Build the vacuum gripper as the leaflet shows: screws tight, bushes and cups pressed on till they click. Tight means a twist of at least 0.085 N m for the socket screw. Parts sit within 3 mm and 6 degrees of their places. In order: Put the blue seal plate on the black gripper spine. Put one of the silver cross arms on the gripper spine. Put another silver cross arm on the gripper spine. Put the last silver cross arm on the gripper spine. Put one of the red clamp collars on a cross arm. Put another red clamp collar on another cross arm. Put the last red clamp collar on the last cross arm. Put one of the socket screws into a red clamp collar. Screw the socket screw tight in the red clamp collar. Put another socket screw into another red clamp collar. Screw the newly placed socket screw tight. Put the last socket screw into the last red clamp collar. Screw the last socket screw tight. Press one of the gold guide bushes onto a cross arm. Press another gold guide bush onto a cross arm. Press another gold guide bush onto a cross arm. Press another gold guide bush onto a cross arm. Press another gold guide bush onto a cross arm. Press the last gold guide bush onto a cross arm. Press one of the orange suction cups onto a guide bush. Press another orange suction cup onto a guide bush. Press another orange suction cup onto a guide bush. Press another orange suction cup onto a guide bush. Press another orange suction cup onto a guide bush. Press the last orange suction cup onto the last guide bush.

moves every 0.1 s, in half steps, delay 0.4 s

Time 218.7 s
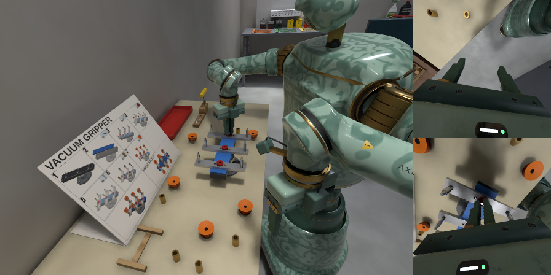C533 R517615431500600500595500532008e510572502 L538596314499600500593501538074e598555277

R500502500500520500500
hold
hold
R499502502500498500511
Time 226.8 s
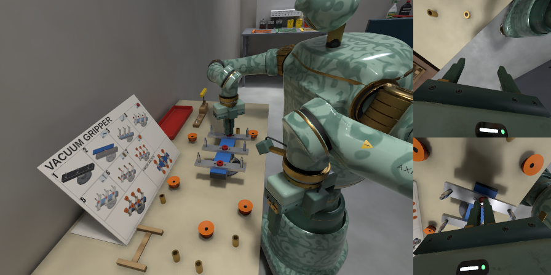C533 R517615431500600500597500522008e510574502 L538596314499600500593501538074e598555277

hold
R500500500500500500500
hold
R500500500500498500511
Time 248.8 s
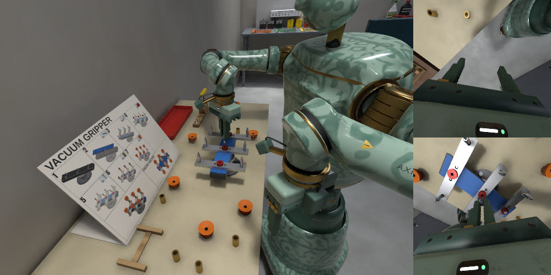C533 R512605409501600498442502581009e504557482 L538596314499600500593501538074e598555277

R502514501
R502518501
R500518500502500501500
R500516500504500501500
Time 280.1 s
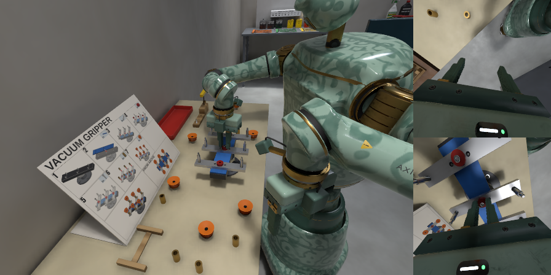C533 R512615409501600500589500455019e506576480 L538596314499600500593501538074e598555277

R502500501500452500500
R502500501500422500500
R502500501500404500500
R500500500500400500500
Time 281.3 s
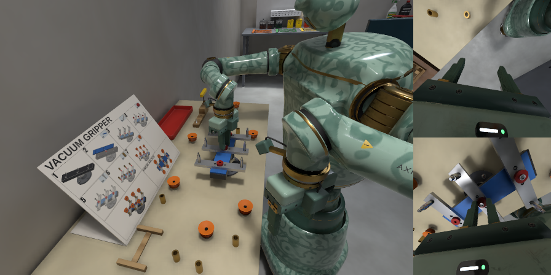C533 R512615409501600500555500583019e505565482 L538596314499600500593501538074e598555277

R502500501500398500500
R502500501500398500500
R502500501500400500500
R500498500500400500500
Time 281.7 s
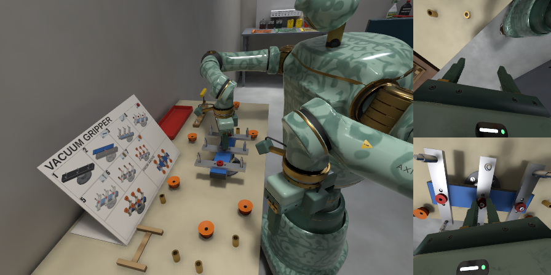C533 R512615409500600500481500598019e504559482 L538596314499600500593501538074e598555277

R500498500500398500500
R500500500500398500500
R502498501500398500500
R501498503500398500500
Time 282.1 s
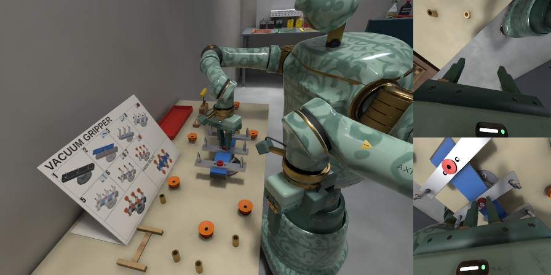C533 R512615409500600500417500556019e505553481 L538596314499600500593501538074e598555277

R499500502500400500500
R500500500500400500500e501490496
R500498500500398500500
R502498501500398500500
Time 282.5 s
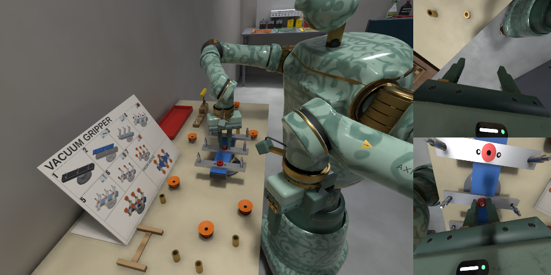C533 R512615409500600500402500480019e505548481 L538596314499600500593501538074e598555277

R500498500500400500500
R500500500502400501500
R500500500502422501500
R502500501500464500500
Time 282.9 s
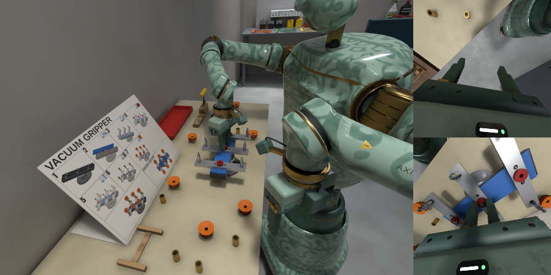C533 R512615409500600500444500417019e506544480 L538596314499600500593501538074e598555277

hold
R502498501500500500500
hold
R500500500500500500481
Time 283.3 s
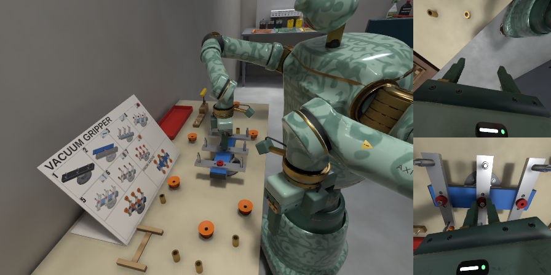C533 R512615409500600500505500400019e507541479 L538596314499600500593501538074e598555277

R500500500
hold
hold
R499500502500524500500
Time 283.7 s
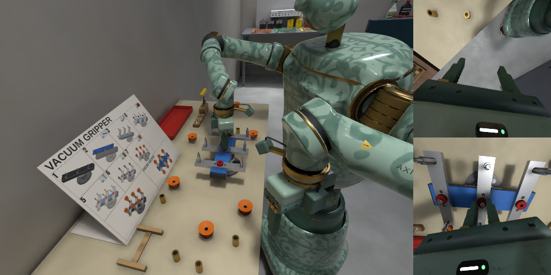C533 R512615409500600500506500400018e507541479 L538596314499600500593501538074e598555277

R499500502500566500500
R499500502500596500500
R499500502500604500500
R499500502500604500500
R499500502500606500500
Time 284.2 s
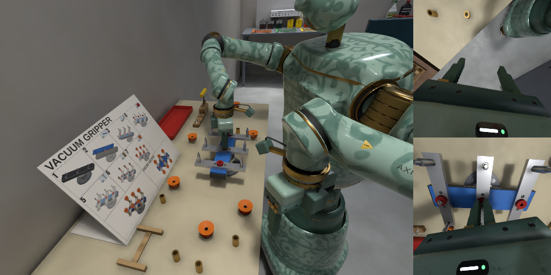C533 R512615409500600500498500400008e506541479 L538596314499600500593501538074e598555277

R501500503499606502500
R501500503499604502500
R501500503500604500500
R501500503500604500500
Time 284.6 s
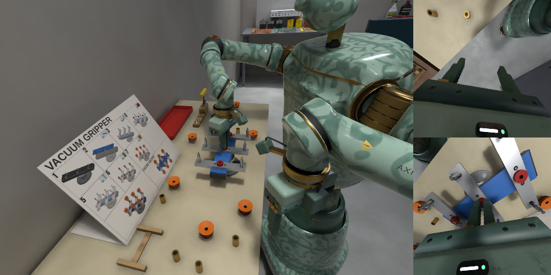C533 R512615409500600500430500429008e506544480 L538596314499600500593501538074e598555277

R501500503498604499500e497530507
R501500503498606499500
R501500503500606500500
R501500503500604500500
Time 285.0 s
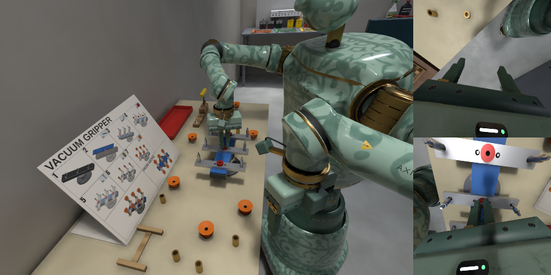C533 R512615409500600500400500502008e505548480 L538596314499600500593501538074e598555277

R500500500500604500500
R500500500500606500500
R499502502500606500500
R499502502500604500500
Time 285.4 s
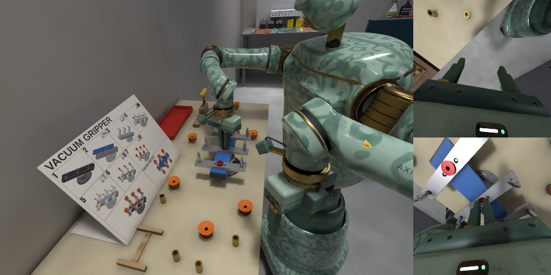C533 R512615409500600500432501573009e505554482 L538596314499600500593501538074e598555277

R501502503500604500500
R502502501500606500500
R502502501500606500500
R502502501500606500500
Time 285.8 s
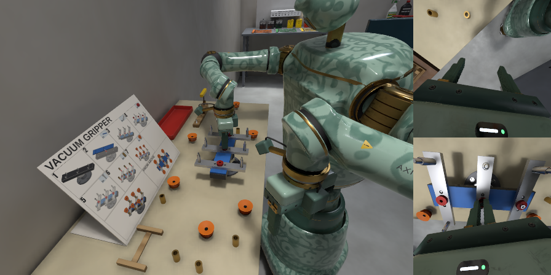C533 R512615409500600500506500600008e504560482 L538596314499600500593501538074e598555277

R502502501500604500500e504538495
R502502501500604500500
R503502499500606500500
R503502499500606500500
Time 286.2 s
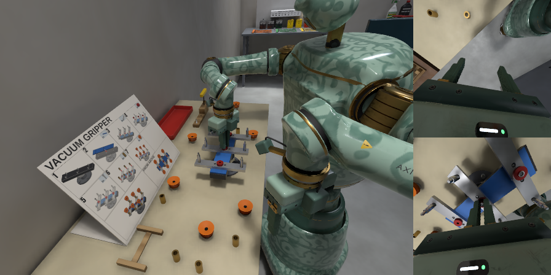C533 R511615409500600500576500565009e505566482 L538596314499600500593501538074e598555277

R501502498498580499500
R500502500498536499500
R500502500500510500500
hold
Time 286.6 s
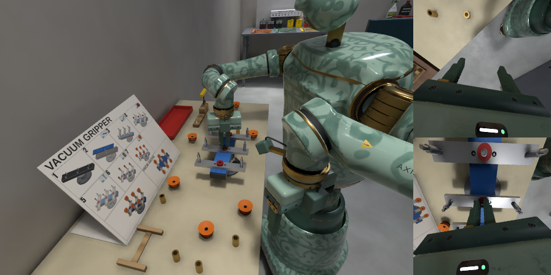C533 R512615409500600500600500490009e505573480 L538596314499600500593501538074e598555277

hold
R500502500500498500511
hold
hold
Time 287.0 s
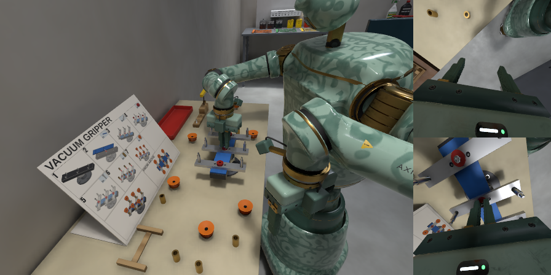C533 R512615409500600500589500454008e506576480 L538596314499600500593501538074e598555277

hold
R502502501500490500500
R502502501500476500500
R502502501500452500500
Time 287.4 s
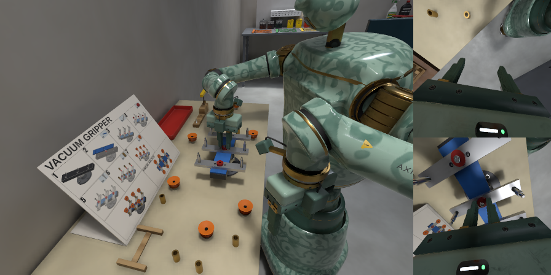C533 R512615409501600500589499454019e506576480 L538596314499600500593501538074e598555277

R502502501500424500500
R501502503502408501500
R501502503502404501500
R501502503500426500500
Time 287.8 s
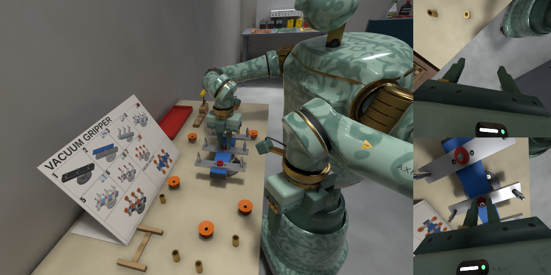C533 R512615409501600500594499466019e506576480 L538596314499600500593501538074e598555277

R499502504500464500500
hold
hold
R502502501
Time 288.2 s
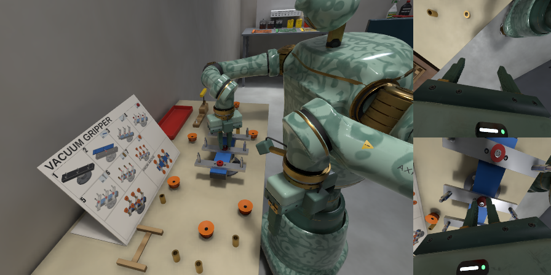C533 R512615409500600500595500531019e505570481 L538596314499600500593501538074e598555277

R502502501500500500481
hold
R502502501
hold
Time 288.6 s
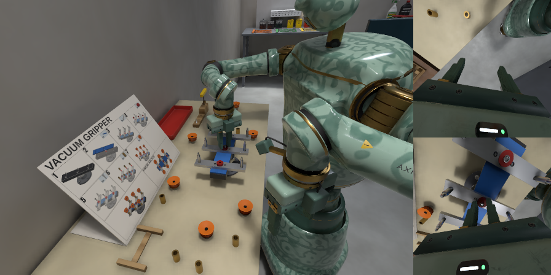C533 R512615409500600500592500540019e505568481 L538596314499600500593501538074e598555277

R502502501500518500500
R502502501500550500500
R502502501500570500500
R503502499500576500500
R503502499500578500500
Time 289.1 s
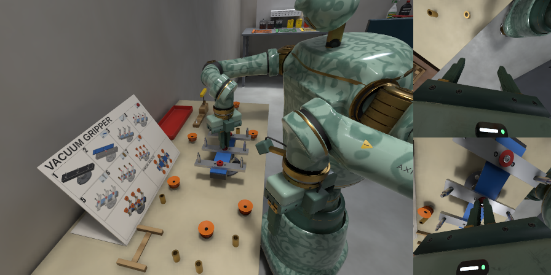C533 R512615409500600500592500540008e505568481 L538596314499600500593501538074e598555277

R501502498498578499500
R500502500498562499500
R500502500500530500500
hold
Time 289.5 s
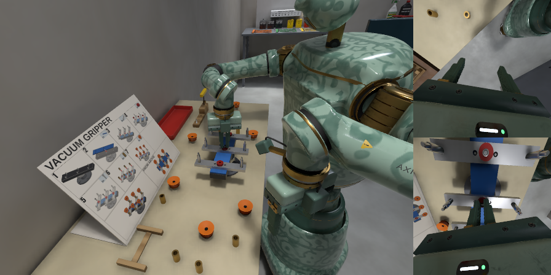C533 R512615409500600500600500496009e505572481 L538596314499600500593501538074e598555277

hold
R500502500500502500520
hold
hold
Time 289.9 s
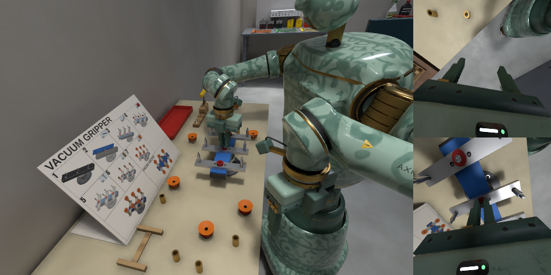C533 R512615409500600500590500456009e506575480 L538596314499600500593501538074e598555277

R503498499499500502500
R502494501
R499478504500496500500
R495460513500488500500
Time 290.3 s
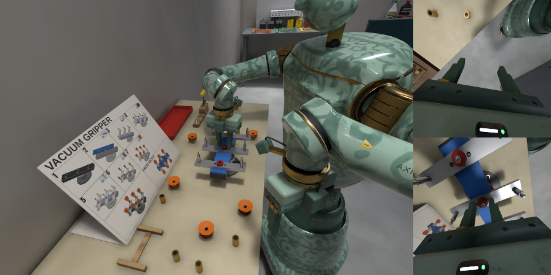C533 R512616409501600500589500455028e506576480 L538596314499600500593501538074e598555277

R484452541500478500500
R476454568500470500500
R471464583500466500500
R468474591501464498500
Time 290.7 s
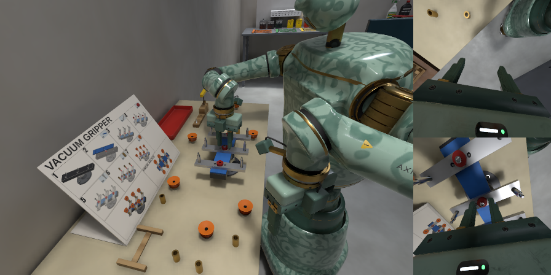C533 R512614409500600500590500456028e506574480 L538596314499600500593501538074e598555277

R467482592501464498500e528482585
R467488592500464500500
R467492592502464501500
R467494592502464501500
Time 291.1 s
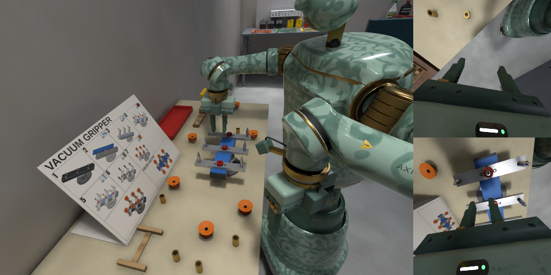C533 R507604422500600500597500476028e507566493 L538596314499600500593501538074e598555277

R467498592502464501500
R467502592502464501500
R467506592501464498500
R467510592501464498500
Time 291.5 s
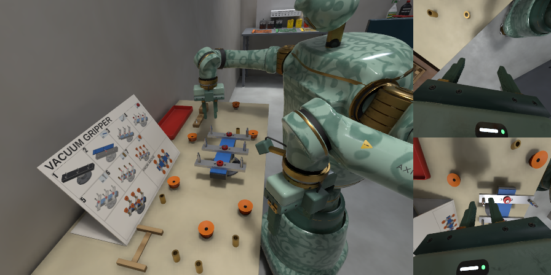C533 R499601443500600499600500504028e514562513 L538596314499600500593501538074e598555277

R468516591502464501500
R469522589502466501500
R471534583502466501500
R474544574501466503500
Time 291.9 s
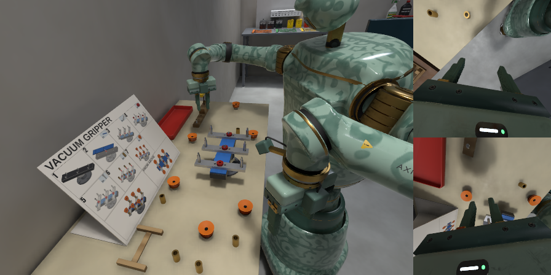C533 R491602463501600499595500532028e525559527 L538596314499600500593501538074e598555277

R482544549501474503500
R492538522500482500500
R498522506500490500500
hold
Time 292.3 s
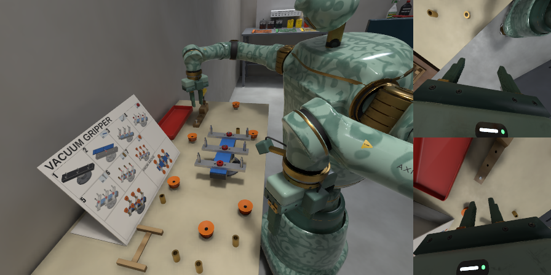C533 R484607483501600500583499556028e534559536 L538596314499600500593501538074e598555277

hold
R500522500
R499548497502500501500
R500560496
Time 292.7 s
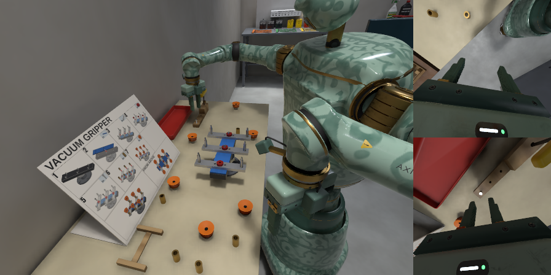C533 R481615490501600499573500568028e536561538 L538596314499600500593501538074e598555277

R500560496
R501548498
R500530500
R500514500
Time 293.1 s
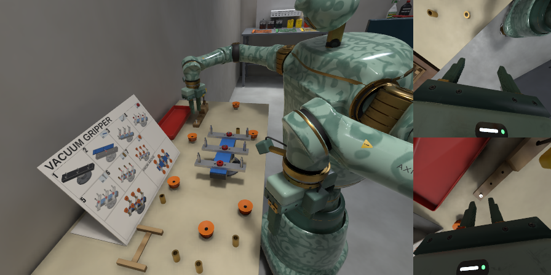C533 R481621490500600500573500568028e536563537 L538596314499600500593501538074e598555277

hold
R502500501
hold
hold
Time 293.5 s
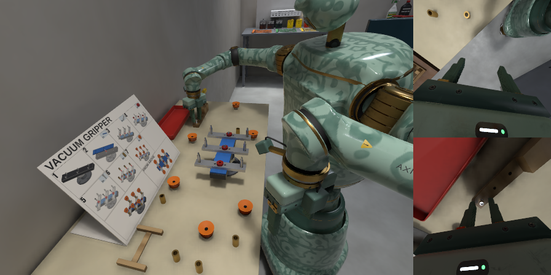C533 R481631489500600500573500568028e535567536 L538596314499600500593501538074e598555277

R500498500500500500471
hold
hold
hold
R502496501
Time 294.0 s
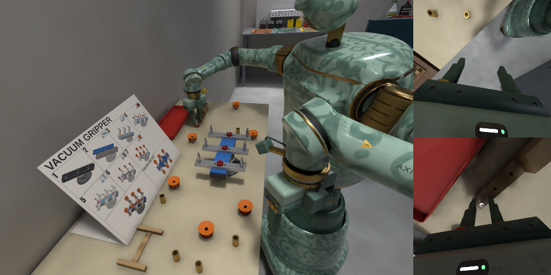C533 R481632489500600500573500568028e535568537 L538596314499600500593501538074e598555277

R502478501
R501456498499496502500
R505440487500484500500
R508432473500472500500
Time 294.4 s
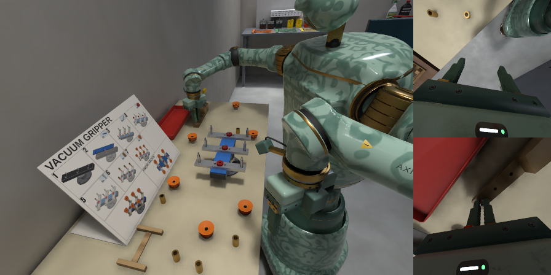C533 R481632489500600500573500568009e535568536 L538596314499600500593501538074e598555277

R511434455500466500500
R516442442501464498500
R517450432501464498500
R519458428500464500500e465474468
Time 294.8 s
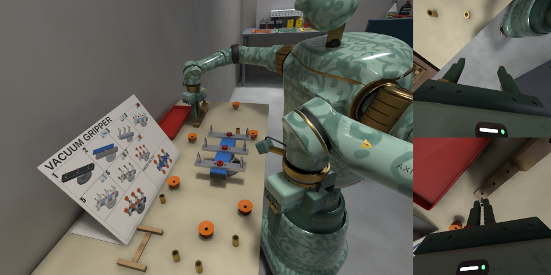C533 R482621487499600500567500574009e536565537 L538596314499600499593501538074e598555277

R520462424500464500500
R519466422500464500500
R520470420498464499500
R520472420498464499500
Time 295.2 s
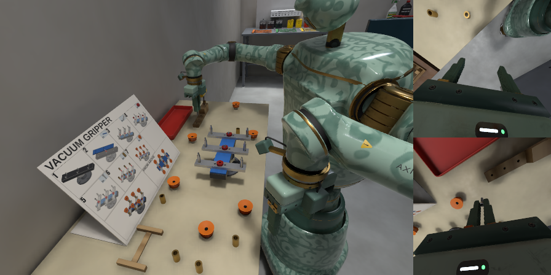C533 R485609474499600500544500590009e530560533 L538596314499600499593501538074e598555277

R520476420500464500500
R521478420500464500500
R522480419498464499500
R520482418498464499500
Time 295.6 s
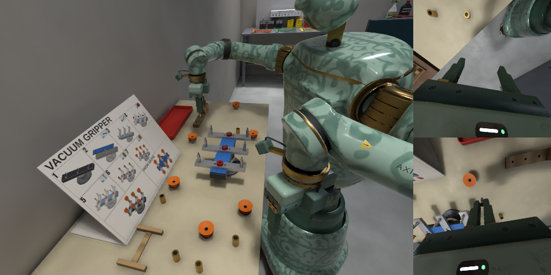C533 R489602456499600500518500598009e521555523 L538596314500600499593501538074e598555277

R520486418500464500500
R520488418499466502500
R521490416499464502500
R521490416498464499500
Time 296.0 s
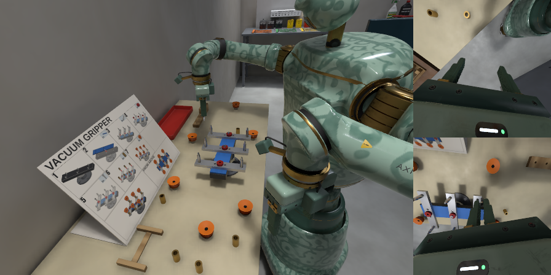C533 R494597438500600500489500599009e513551510 L538596314499600499593501538074e598555277

R520494418498464499500
R520498418499464502500
R523504417499464502500
R521510416500464500500
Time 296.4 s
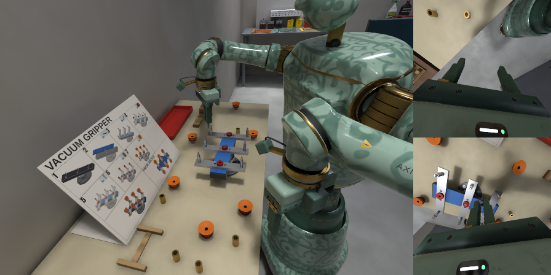C533 R499595419499600500462499593009e507548493 L538596314499600499593501538074e598555277

R519520422500466500500
R517528432497468501500
R511534455497472501500
R504532478497482501500
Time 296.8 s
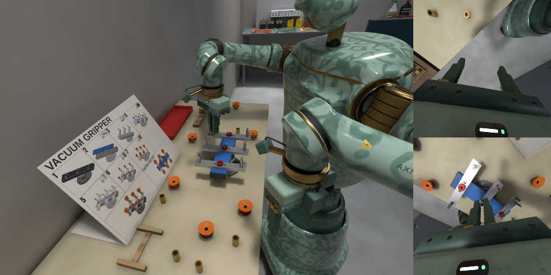C533 R503595401499600500438499578009e505546475 L538596314499600499593501538074e598555277

R503518493498492499500
hold
hold
R499500502
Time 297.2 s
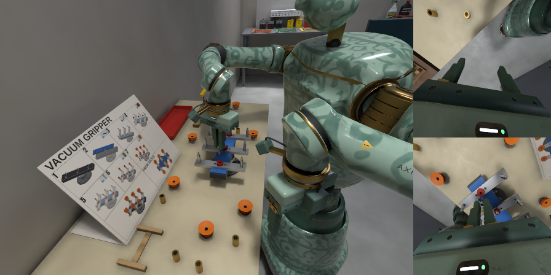C533 R507602388499600500422499562009e506548461 L538596314499600499593501538074e598555277

hold
hold
hold
R502512501502500501500
R500526500
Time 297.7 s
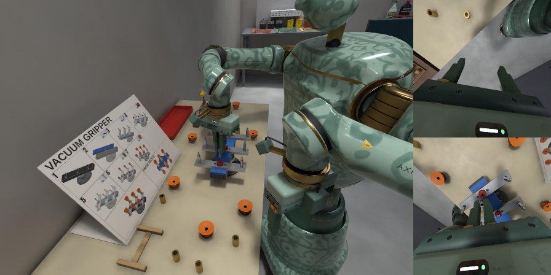C533 R507603387499600499421500561009e506549461 L538596314499600500593501538074e598555277

R500526500
R500518500
R499512502
R499510502
